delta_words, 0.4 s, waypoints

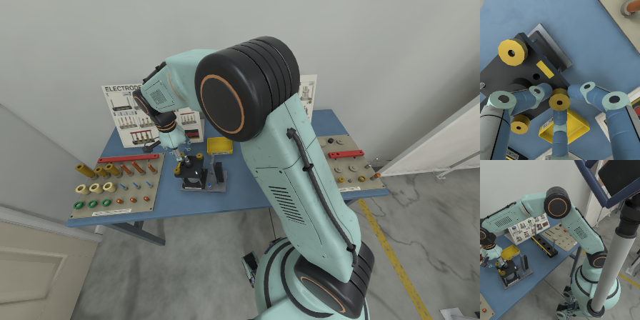R -236 510 392, 0 100 0, -32 0 95, 23, tips 0 -20 147, 17 10 146, -16 10 147. Base. Head -24 54. Camera 1520, 0 81 58, 100 0 0

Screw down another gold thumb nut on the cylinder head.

R left 1 down 1 cw 9 close 18t500510496i489494495m513492493 B500500500
